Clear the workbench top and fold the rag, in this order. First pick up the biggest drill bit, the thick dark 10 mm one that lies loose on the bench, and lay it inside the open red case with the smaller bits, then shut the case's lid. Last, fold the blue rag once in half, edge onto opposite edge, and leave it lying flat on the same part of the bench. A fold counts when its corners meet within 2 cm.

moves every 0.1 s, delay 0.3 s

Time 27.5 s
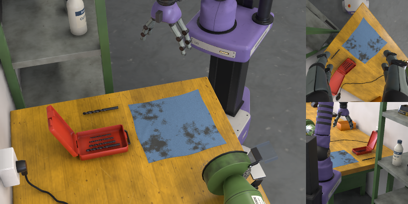C545 R509722535500600500586500448126t518426647i518574647m482574647r482426647e549642606

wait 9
R499501500
R493509501500504500500t500506500i500494500m500494500r500506500
R486518501500507500500t500512500i500489500m500489500r500511500
R482524501500509500500t500511500i500489500m500489500r500511500
R480525501500510500500t500509499i500489499m500489499r500510499
R480525501500510500500t500506500i500489500m500489500r500511500
R480526501500510500500t500505500i500489500m500489500r500511500
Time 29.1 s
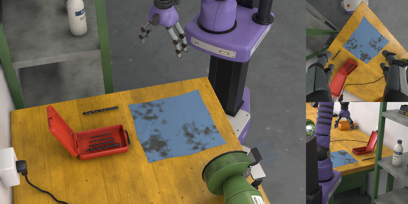C545 R504729535500600500581500441111t518437647i518564647m482564647r482436647e546644603

R481526501500510500500t500506500i500488500m500488500r500512500
R480525501499510501500t500507500i500489498m500489498r500511498
R480525501499510501500t500508500i500489493m500489493r500511493
R481525501500510500500t500508500i500488487m500488487r500512488
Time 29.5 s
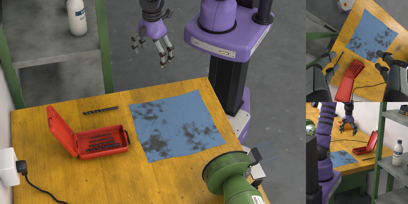C545 R496739535501600501572500430093t518443647i518552647m482552647r482448647e540647598

R480525501500510500500t500508498i500488486m500488486r500513486
R480525501500510500500t500509494i500489490m500489490r500511490
R481525501500510500500t500509491i500489496m500489496r500511495
R481526501500509501500t500510488i500490499m500490499r500510499
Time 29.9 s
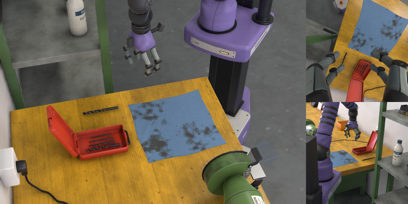C545 R488750535500600500560500420067t518453647i518536637m482536637r482464638e534652592

R480526502500509501500t500511490i500495500m500495500r500505500
R480526501499510500500t500509493i500495500m500495500r500505500
R481526501499510500500t500508497i500496500m500496500r500504500
R481525501500511500500t500507499
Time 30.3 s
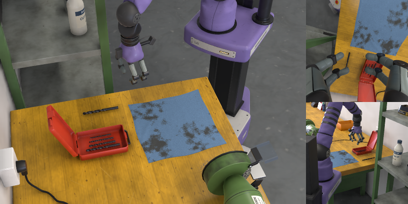C545 R478763535500600501546500411039t518468634i518523631m482523631r482477631e527658587

R481525501500512501500t500506500
R481526501500511501500t500505500
R483527501500507500500t500499500
R483527501t500502499i500495498m500495498r500505498
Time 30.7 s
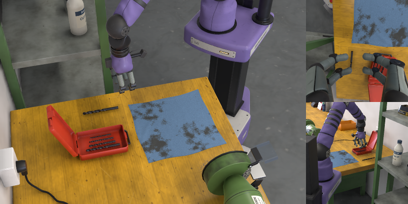C545 R470773536500600500532500405027t518476631i518519631m482519631r482481631e520666582

R484528501t500502500i500500499m500500499r500500499
R485527501t500503500i500501500m500501500r500499500
R486524500
R489520501
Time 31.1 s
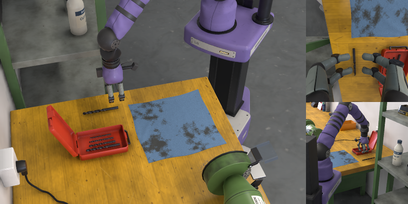C545 R461787536500600501524500403021t518480630i518517630m482517630r482483630e513675578

R495511501
R499503500
hold
hold
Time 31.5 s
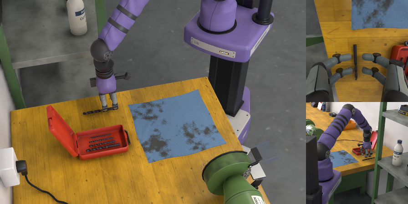C545 R457796536500600500524500403022t518481631i518519630m482519630r482481630e508682576

hold
R501501501
R501504501
R502505502
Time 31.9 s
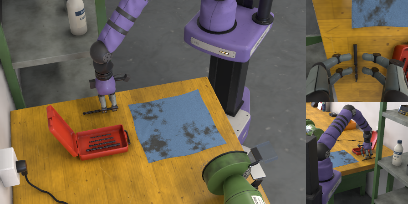C545 R457796536500600500524500403022t518481631i518519630m482519630r482481630e508682576

R502505502
R502504502500499500500
R502505502
R501505502
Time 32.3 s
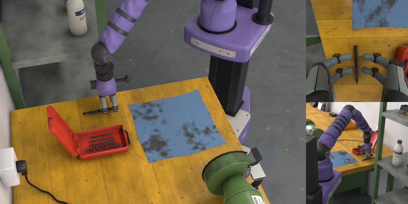C545 R457798537500600500524500403022t518481631i518519630m482519630r482481630e508682576

R501505501
R500505500
R500505500
R500505500
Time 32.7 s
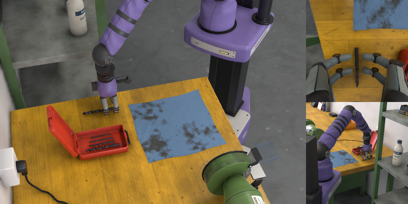C545 R458800537500600500525500403022t518481631i518519630m482519630r482481630e508683576

R500505500
R500505500
R500505501
R500505501
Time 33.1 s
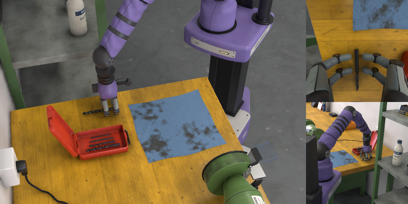C545 R458802537500600500525500403022t518481631i518519630m482519630r482481630e507684575

R500500500
hold
hold
hold
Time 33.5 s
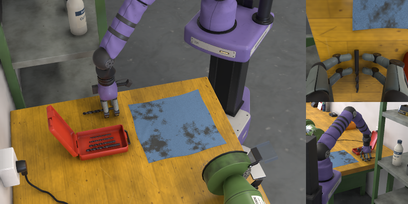C545 R458803537500600500525500403022t518481630i518519630m482519630r482481630e507685575

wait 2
Rt500503500i500497500m500497500r500503500
Rt500505500i500495500m500495500r500505500
hold
Rt500503500i500495500m500495500r500505500
R500501501t500503500i500495500m500495500r500505500
Ri500495500r500505500
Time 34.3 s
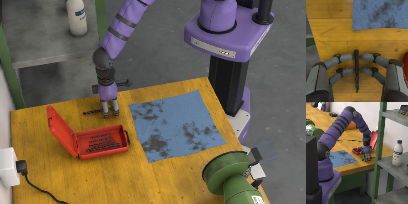C545 R458803537500600500525500403014t518485630i518515630m482515630r482485630e507685575

Rt500503500i500495500m500496500r500505500
Rt500503500i500501500m500501500r500499500
Rt500500499i500498499m500498499r500502499
R500501500t500501498i500495497m500495497r500505497
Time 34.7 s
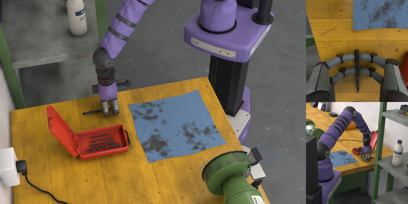C545 R458803537500600500525500403007t518488631i518511631m482511631r482489631e507685575

Rm500494497
R500500500t500502499m500495498
hold
hold
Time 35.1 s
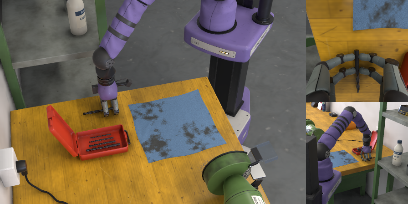C545 R458803537500600500525500403006t518488630i518510630m482511630r482489630e507685575

R500493500
R500484500
R501474498
R501467494499500500500i500497499
R502469481498500500500
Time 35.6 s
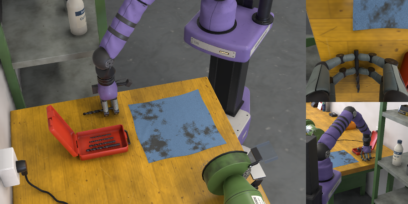C545 R458800537500600500525500403005t518488630i518510630m482510630r482490630e507683576

R504477467497500499500
R506488457496500499500
R506496455495500499500
R506499454495500499500
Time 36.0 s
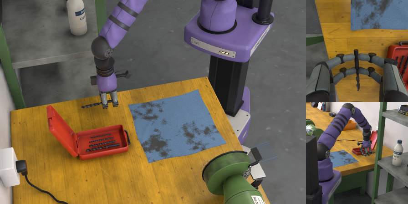C545 R459789531500600498525498403005t518488630i518510630m482510630r482489630e511679576

R505499454496501499500
R505500456495501499500
R505502461495500499500
R503506473
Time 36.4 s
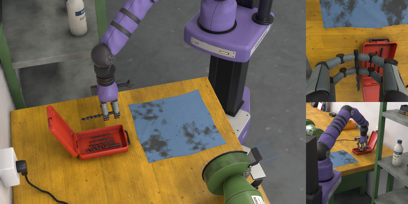C545 R462787511502600492525491403005t518488630i518510630m482510630r482489630e511687569

R502510483498500500500
R501508492
hold
hold
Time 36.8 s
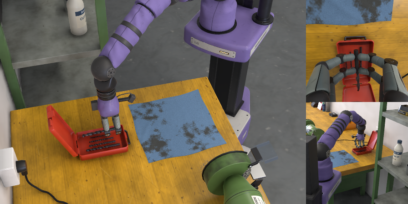C545 R464789496504599487524487404005t518488630i518510630m482510630r482489630e511697564

hold
R499506501
R498512501
R499515501501500500500
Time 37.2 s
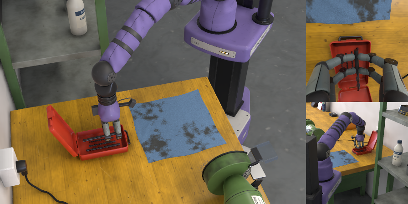C545 R464790495503599486524485404005t518488630i518510630m482510630r482489630e511698564

R499515501
R500514500
R500511500
R500506500
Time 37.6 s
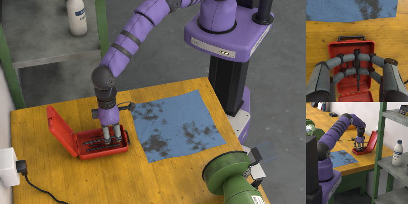C545 R463796495504599487524486404005t518488630i518510630m482510630r482489630e510702563

hold
hold
hold
R501490501499503500500i500498499m500497499r500504498
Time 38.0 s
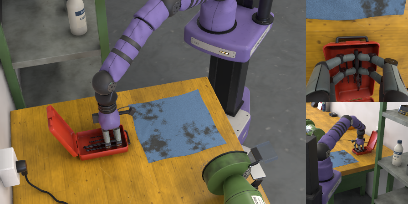C545 R463800495503599487524486404005t518488630i518510630m482510630r482489630e509704563

R500479501498505501500t500501500i500499500m500499500r500501500
R497467501498507501500t500499500i500501500m500501500r500499500
R494462501497510500500t500498500
R490465501495517501500t500497500i500503500m500502500r500498500
R488472501493524501500t500494500i500508500m500507500r500493500
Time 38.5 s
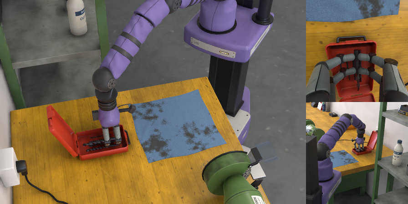C545 R463794496502599485519485403005t518488630i518510630m482510630r482489631e511697564

R486477500491528501500t500489501i500513500m500513500r500488500
R481477500490530502500t500485500i500517500m500517500r500484500
R479476500490530502500t500484504i500518505m500519505r500482505
R479476500491530502500t500485510i500516511m500516511r500481512
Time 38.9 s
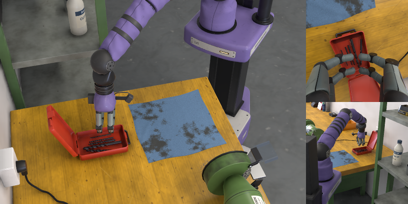C545 R457778495494597475485474405019t518482630i518517630m482516630r482483630e513686568

R479476499491530502500t500488512i500514513m500514513r500488511e515491495
R479476499490530501500i500509509r500491508e516494493
R479475498490531502500m500504504e515497492
R479476498490531502500t500498502
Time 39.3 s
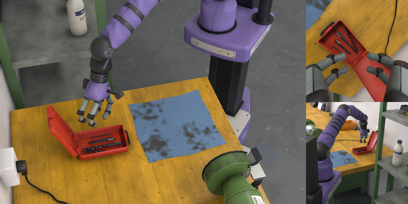C545 R447768495477592468445461426060t518462640i518538640m482538640r482461641e518681568

R481479498490530502500t500499501
R480483498491529502500t500500499
R476488497493523502500t500500499
R471492495495516501500
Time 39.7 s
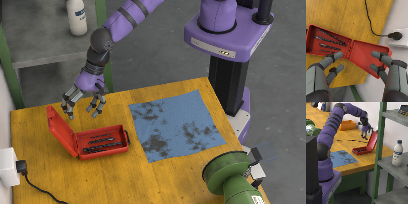C545 R439758494463587468422452460068t518459645i518542644m482542644r482458644e524681565

R471499495498508501500
R474506495
R479508496
R482508497
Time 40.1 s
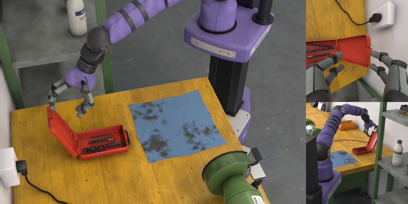C545 R426754492452584474415448490068t518459644i518542644m482542644r482458644e520691561

R488510498
R493514498
R500515499
R505516501
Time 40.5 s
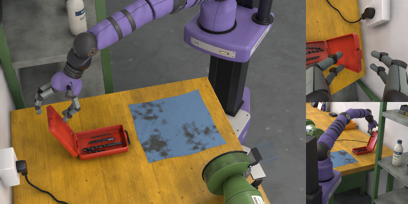C545 R418758491451583474415448490068t518459644i518542644m482542644r482458644e511702561

R507515502
R506513501
R504508501
hold
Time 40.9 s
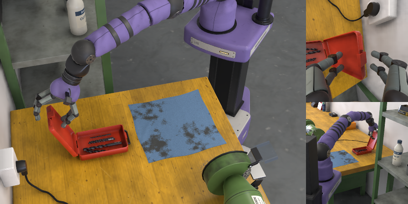C545 R419764490451583473415447490068t518459644i518542644m482542644r482458644e513702560

hold
hold
R505497502501500500500t500502497i500497496m500497496r500503496
R511493503503500501500t500506492i500492489m500492489r500509489
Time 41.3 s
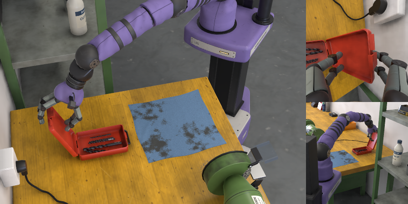C545 R420767491451583473416447490068t518459644i518542644m482542644r482458644e514702560

R516490503504500502500t500512487i500488487m500489487r500512487
R517492504505499503500t500510490i500499499m500489491r500511491
R518493504505499503500t500507495i500506506m500490496r500510496
R519494504505500502500m500498499r500503499
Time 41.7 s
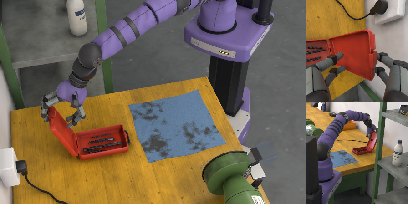C545 R425764492450583477417446488048t518468633i518532633m482532633r482469633e519697558

R519495504505500502500t500503499m500495499r500504499
R519496504505500502500t500504500r500502500
R518497504505500502500t500498501i500490492m500493498r500506499
R516499504504500502500t500502498i500483488m500490496r500510497
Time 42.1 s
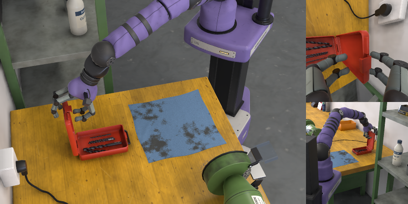C545 R432762494447583482419444483051t518473631i518540641m482527631r482474630e528691556

R509499502t500505497i500480487m500487495r500513495
Rt500507496
Rt500506498i500493496
Rt500498502i500504503m500510504r500489504
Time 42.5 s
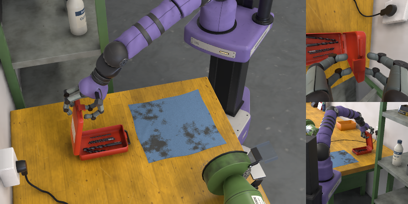C545 R439761495445582486420443480029t518477629i518522629m482515627r482486627e536688555

R500500501m500512505r500488505
Rt500500503i500501503m500501504r500499504
R503500501t500507501i500496501m500497501r500503501
R506501501t500508500m500495500
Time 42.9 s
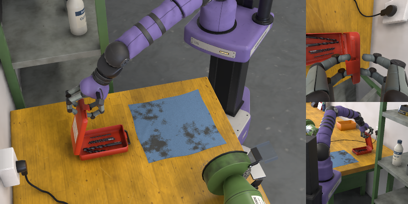C545 R438762495445582486420443480028t518478629i518522629m482519629r482481629e536688555

R506501501t500507500i500495500m500495500r500505500
R505502501i500495500m500495500r500505500
R506501501i500495500m500495500
R506501502t500502500i500495500m500495500r500505500
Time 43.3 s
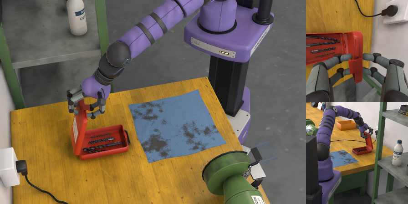C545 R440762496445582486420443480017t518485630i518518630m482515631r482484630e537687555

R505501502t500503500i500495500m500495500r500505500
R505501501t500504500i500495500m500495500r500505500
R506502501t500504500i500495500m500495500r500505500
R508502502t500504500i500495500m500500499r500499500
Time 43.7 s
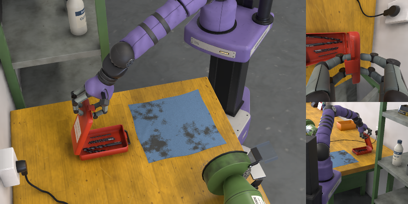C545 R443763496445582486420443480007t518489631i518511630m482509631r482491631e539686555

R511504503t500502500i500499500r500499499
R514507504501500501500t500502498i500496497m500494496r500506496
R516509504t500505496i500492494m500488494r500511494
R517510504500500500500t500507494i500488492m500486492r500514492
